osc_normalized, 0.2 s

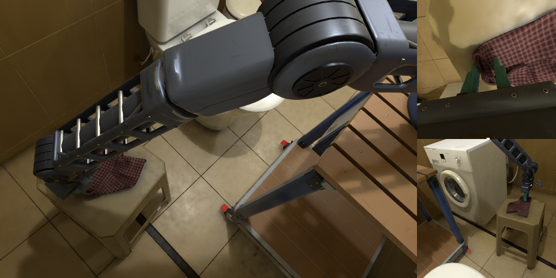R 690 639 536, 0 0 -100, 8 -100 0, 27. Camera 426 635 1330, 14 -41 -90, -71 -68 20

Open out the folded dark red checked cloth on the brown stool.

[0.003, -0.009, 0.119, 0.004, -0.016, 0.114, 0.51]
